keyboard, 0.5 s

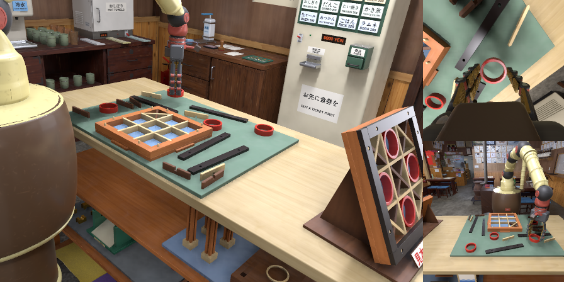R -113 425 1408, 0 100 0, -8 0 100, 67. Base. Camera 507, 4 42 91, 100 -8 0

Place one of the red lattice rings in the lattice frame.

> d5 r11 s104 x7
